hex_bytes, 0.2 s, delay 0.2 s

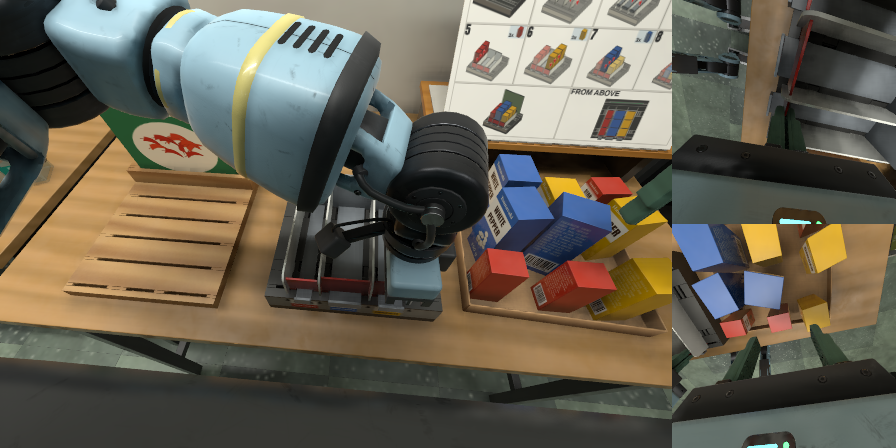R 364 243 187, 0 100 0, 100 0 -9, 70. L 79 365 159, 0 100 0, 8 0 100, 2. Base. Camera 1276, 0 81 58, 100 0 0

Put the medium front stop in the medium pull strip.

8008008008008008005D3800800800800800800D1B800800800
